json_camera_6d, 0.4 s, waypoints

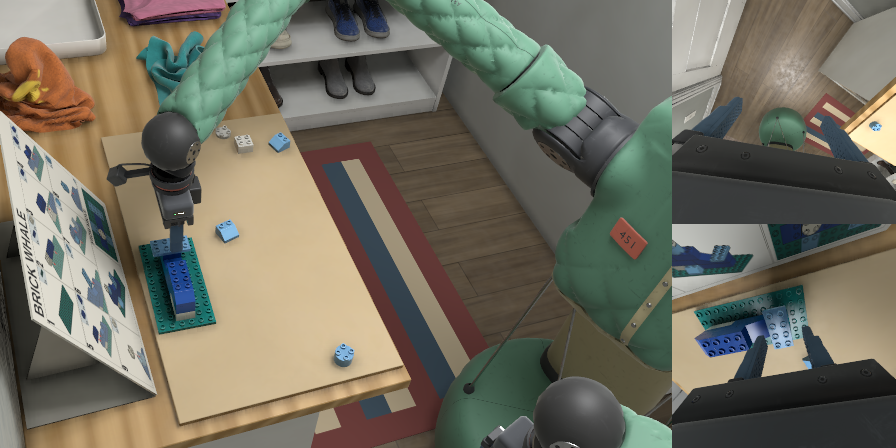R -278 14 1368, -14 67 73, -33 -73 60, 50. L 214 337 956, -14 67 73, -64 -62 45, 110. Camera 1134, 14 -67 -73
{"right": {"position": [-0.278, 0.014, 1.368], "rotation": [-0.934, 0.156, -0.320, -0.328, -0.728, 0.602], "gripper": 0.050}, "left": {"position": [0.214, 0.337, 0.956], "rotation": [-0.752, 0.409, -0.517, -0.644, -0.621, 0.447], "gripper": 0.110}}

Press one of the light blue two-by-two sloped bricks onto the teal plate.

{"right": {"position": [-0.205, -0.086, 1.466], "rotation": [-0.855, 0.287, -0.432, -0.498, -0.688, 0.528], "gripper": 0.050}, "left": {"position": [0.215, 0.337, 0.956], "rotation": [-0.752, 0.409, -0.517, -0.645, -0.621, 0.447], "gripper": 0.110}}
